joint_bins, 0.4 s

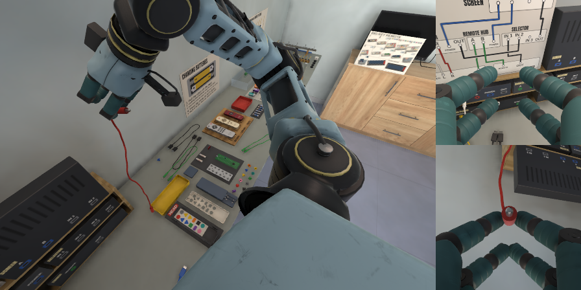R joints 86 61 -43 135 86 -97 -41, 420 -170 1430, 63 22 -75, -34 94 -1, 7, tips 18 -11 131, 19 13 131, -19 7 131, -19 -6 130. L joints 51 132 -105 140 -104 -30 -94, 344 404 1210, 94 -16 -31, -17 -98 0, 20, tips 19 18 131, 19 -18 131, -19 -18 131, -19 19 131. Torso joints 926. Base. Head -54 49. Camera 98 -63 1624, 38 -54 -75, -81 -58 0

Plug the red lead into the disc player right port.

136 89 106 114 120 139 119 0 128 131 126 128 123 126 128 123 125 128 133 126 127 129 130 129 128 129 130 44 128 128 128 128 128 128 128 128 128 128 128 128 126 128 128 128 128 128
